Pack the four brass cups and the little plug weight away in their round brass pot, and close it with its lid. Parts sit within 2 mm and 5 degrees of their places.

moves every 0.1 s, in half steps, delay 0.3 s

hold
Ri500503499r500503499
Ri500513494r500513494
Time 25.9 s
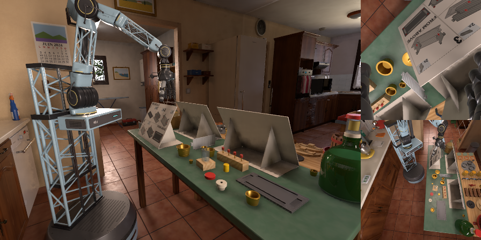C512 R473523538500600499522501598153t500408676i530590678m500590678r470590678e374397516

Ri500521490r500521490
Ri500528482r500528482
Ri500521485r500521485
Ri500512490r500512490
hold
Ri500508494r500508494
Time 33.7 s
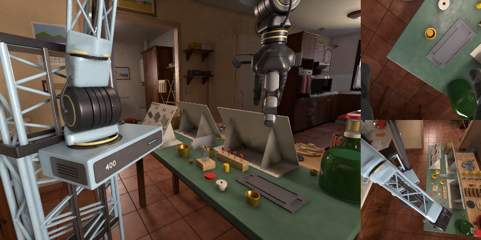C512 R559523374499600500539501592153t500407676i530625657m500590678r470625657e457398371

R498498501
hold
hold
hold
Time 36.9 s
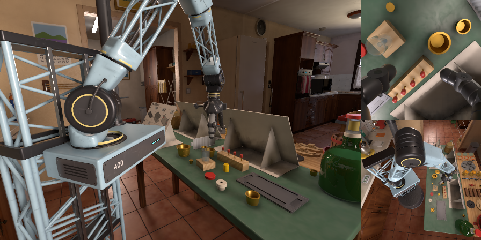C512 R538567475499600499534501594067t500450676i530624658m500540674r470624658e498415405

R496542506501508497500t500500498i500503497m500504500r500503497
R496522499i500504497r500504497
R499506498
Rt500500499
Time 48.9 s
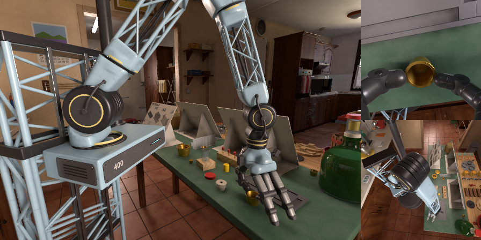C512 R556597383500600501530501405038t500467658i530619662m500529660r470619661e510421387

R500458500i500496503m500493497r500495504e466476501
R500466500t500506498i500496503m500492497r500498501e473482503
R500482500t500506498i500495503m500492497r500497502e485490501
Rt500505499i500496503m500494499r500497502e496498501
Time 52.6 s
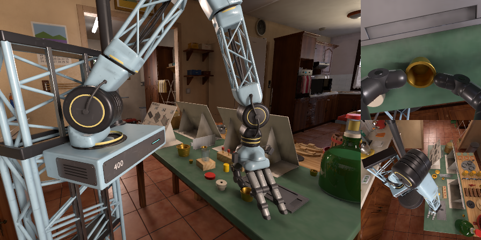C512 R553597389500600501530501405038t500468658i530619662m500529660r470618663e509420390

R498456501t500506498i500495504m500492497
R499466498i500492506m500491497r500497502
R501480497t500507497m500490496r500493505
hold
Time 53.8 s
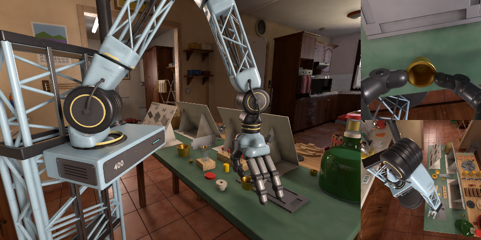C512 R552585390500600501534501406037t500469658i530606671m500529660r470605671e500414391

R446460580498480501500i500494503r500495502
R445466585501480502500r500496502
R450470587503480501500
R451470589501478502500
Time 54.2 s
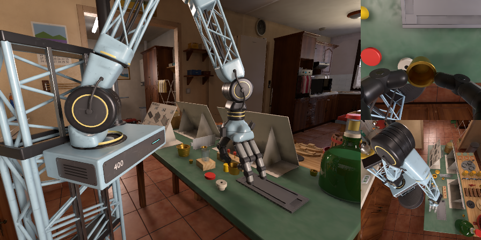C512 R543576403500600500549500413037t500469658i530599675m500529660r470598675e488407395

R447472591500478500500
R447478591500476500500
R447486591501474502500
R448494592501472502500
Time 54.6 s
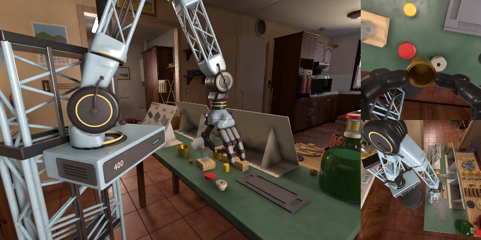C512 R532570422500600500562500421037t500469658i530596676m500529661r470595676e476403401

R446500595503472501500
R449502596503472501500
R451502597503472501500
R457506600501472502500
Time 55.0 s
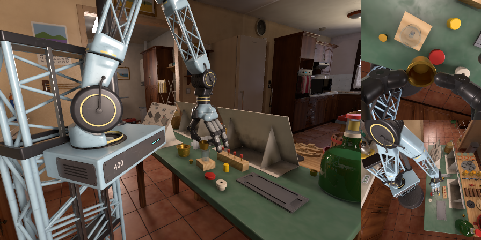C512 R520568442500600500576500435037t500469658i530596676m500529661r470595676e469401406

R460510599501474502500
R462512598503478501500e516518545
R462514598502480499500e517520547
R465524588502480499500e517526555
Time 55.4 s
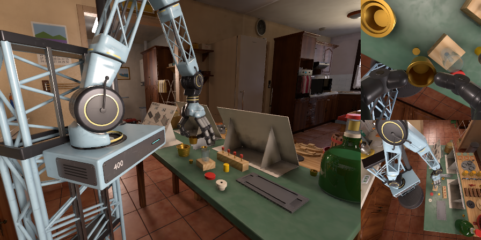C512 R510569463500600500588500453037t500469658i530596676m500529661r470595676e468403414

R470534578503484501500
R481534553503490501500
R488530527
R494518508502498499500
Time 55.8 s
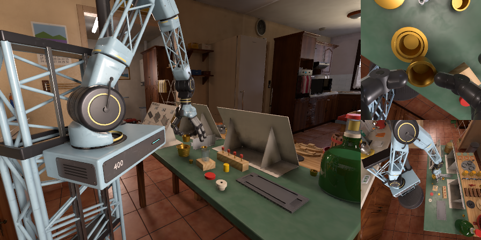C512 R502574483500600500594500467037t500469658i530596676m500529661r470595676e471407426

hold
hold
hold
R497514499
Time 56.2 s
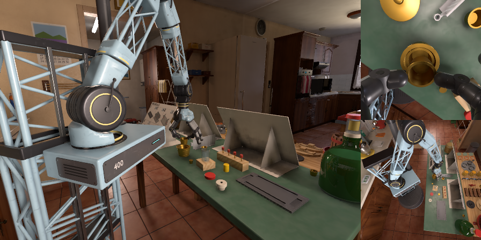C512 R500579489499600500595501470037t500469658i530596676m500529661r470595676e474412434

R494530496
R497542497
R497546499
R497536499
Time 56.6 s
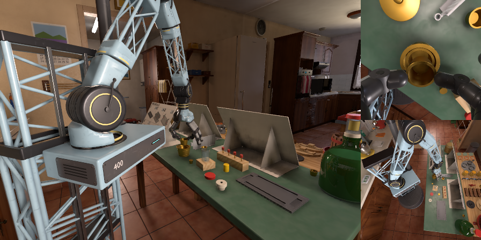C512 R499581489499600500595501470037t500469658i530596676m500529661r470595676e474412435

R499524496t500508496i500499500m500487495
R499510496t500503499m500496499
R499504498t500499500i500501500m500501500
Ri500501500
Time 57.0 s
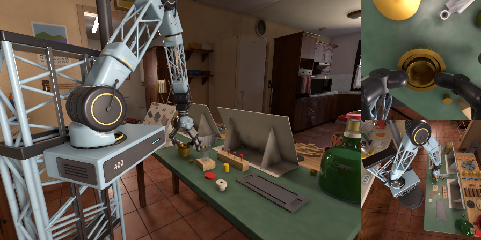C512 R499590489499600500595501470037t500469658i530596676m500529661r470595676e478417441

Rt500498500m500501500
Rt500498500m500502500
Rt500496500m500504500
hold
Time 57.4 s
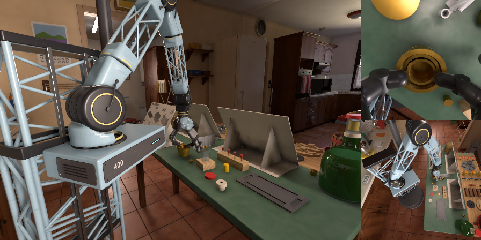C512 R499591488499600501595501470038t500469658i530596676m500530661r470595676e478418442

Rt500496500m500504500
Rt500497501
R502486499500498500500t500499501
R509474501500494500500t500501500i500529481m500499500r500530481
R529472509502482499500t500501500i500527482m500496499r500528482
R550482521504468499500t500504499i500517489m500491497r500518488
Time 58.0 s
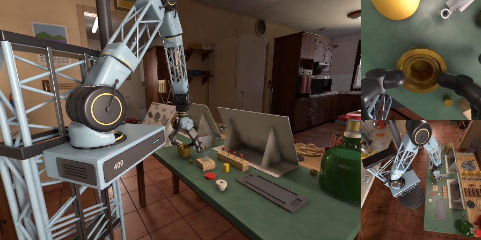C512 R499591488499600500595501470046t500464658i530596676m500534660r470595676e478418442

R566498536506456500500t500501499i500508493m500499500r500509492
R573508546507448502500t500503499i500505495m500498500r500504497
R582504546509446501500t500499500i500504496m500504502r500505496
R583496537509450501500t500499500i500505496
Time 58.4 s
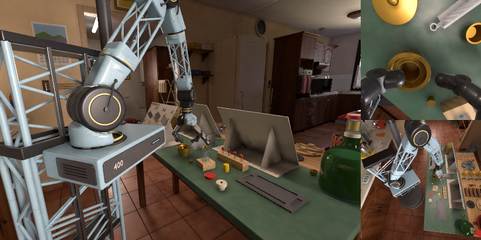C512 R506586492500600502599500487040t500466658i530617664m500529659r470619661e480416438

R579492519509456501500t500499500i500503497
R568498506507466502500i500503497m500501500r500503497
R540512501504480501500i500505496
R513522502i500507494
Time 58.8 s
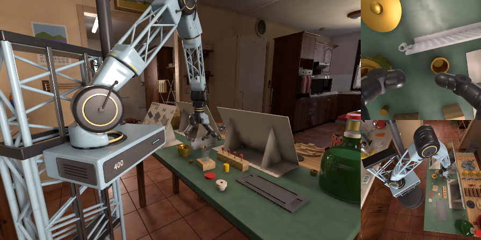C512 R523586501497600507597501526042t500466658i530618663m500531660r470622660e497423433

R499518503502500499500
hold
hold
hold
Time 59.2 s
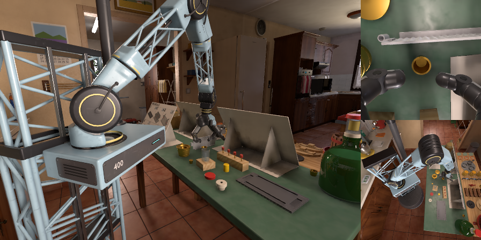C512 R531589502495599509592501539043t500466658i530621660m500532660r470622659e506429429

R502510499
R502524499t500501500r500502498
R500534500m500499500r500504496e518522510
R498536501t500503500m500498500r500502498
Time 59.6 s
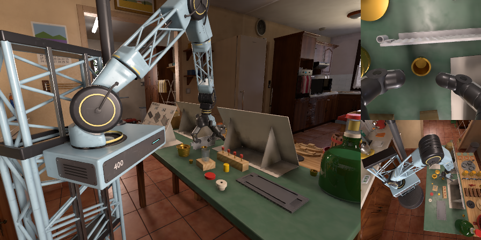C512 R531589502495599510592501538043t500466658i530625657m500532660r470622659e507429429

R500530500t500506500m500495500
R498520501m500495500
R498510501m500495500r500503497
R500502500t500503500m500495500
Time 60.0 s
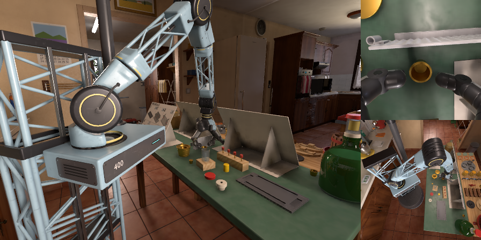C512 R531597502495599510592501538041t500467658i530625657m500531660r470622660e510433432

Rm500499500
Rt500499499i500499500m500497498
Rt500501499i500497502m500495498r500501499
Rt500502499i500496503m500494498r500499500
Ri500498501
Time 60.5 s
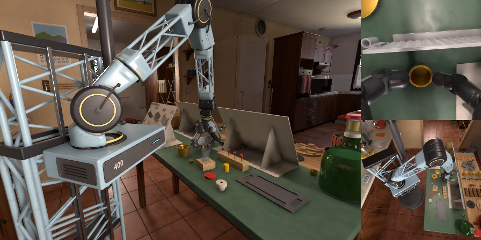C512 R531598502495599510592501538032t500472658i530625657m500526661r470621661e511435433

Ri500501499r500500499
R500494500t500503499r500502498
R500486500i500504497
R498472501t500504499m500496499
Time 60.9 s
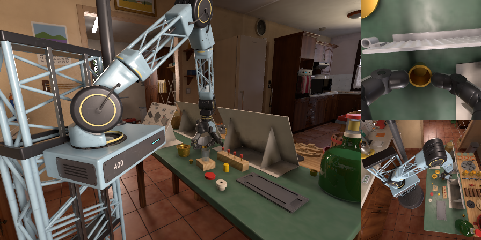C512 R531598502495599510592501538030t500471658i530616664m500524659r470616664e510435433

R497460499i500502498m500495498r500504497
R497460499t500505498m500493498r500503497
R500468500t500505498i500498501m500492497r500502498
R500482500t500506498i500495504m500491497r500501499
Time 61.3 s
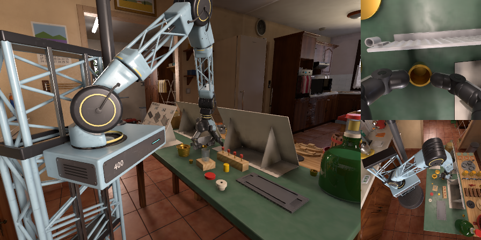C512 R531595502495599510592500538029t500472658i530617664m500524660r470613667e509433432

Rt500507497i500492505m500490496r500502499
Ri500492505m500489496r500502498
hold
R499496498t500508496i500494504m500487494r500499500
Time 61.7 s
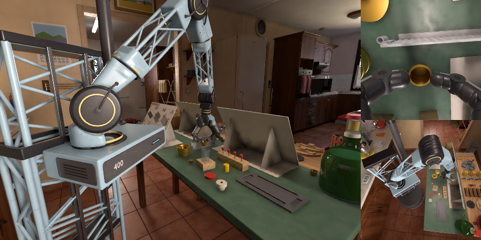C512 R531589502496599510592500538028t500472658i530616664m500524660r470611668e507429429

R499484498t500509496i500492504m500486494r500493504
R495470498t500510496i500492504m500485493r500492505
R478456497500504500500i500494503r500492505
R455452492498510501500i500495503r500492505
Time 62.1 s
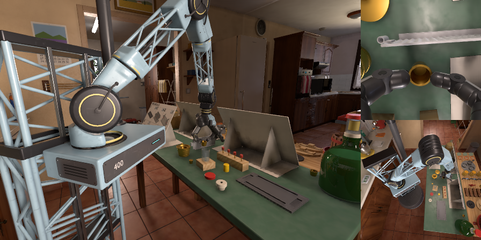C512 R531589502495599510592501538028t500472658i530607670m500524661r470612667e507429429

R431468479497520499500
R418490465496532499500i500496502r500495503
R415498458496544499500
R420494454496548499500
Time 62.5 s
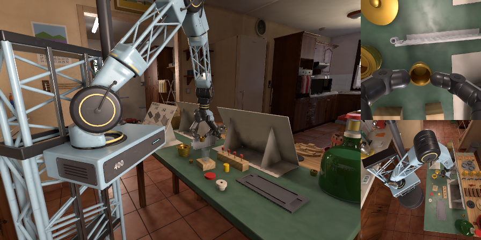C512 R526580501496599510594501535028t500473659i530599674m500524661r470603672e500423426

R425492463496544501500
R435496476496536501500
R460510489498522501500
R482518496498508501500
